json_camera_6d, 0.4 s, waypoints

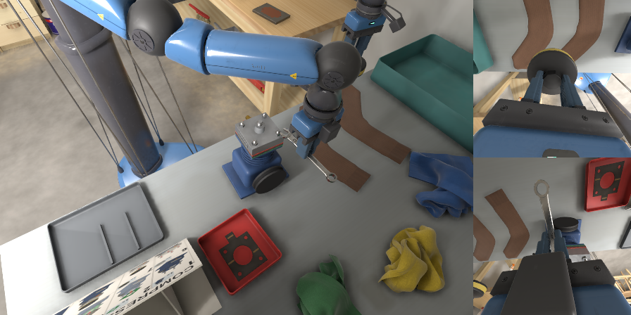R 158 -19 618, 0 57 82, -82 47 -33, 13. L 335 -300 794, 0 57 82, -93 31 -21, 36. Base. Camera 1589, 0 -57 -82
{"right": {"position": [0.158, -0.019, 0.618], "rotation": [0.576, 0.673, -0.464, -0.818, 0.472, -0.331], "gripper": 0.013}, "left": {"position": [0.335, -0.300, 0.794], "rotation": [0.373, 0.761, -0.530, -0.928, 0.305, -0.215], "gripper": 0.036}, "base": [0.000, 0.000, 0.000]}

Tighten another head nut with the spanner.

{"right": {"position": [0.158, -0.016, 0.624], "rotation": [0.577, 0.672, -0.463, -0.816, 0.473, -0.331], "gripper": 0.000}, "left": {"position": [0.335, -0.300, 0.794], "rotation": [0.373, 0.761, -0.531, -0.928, 0.306, -0.214], "gripper": 0.000}, "base": [0.000, 0.000, 0.000]}
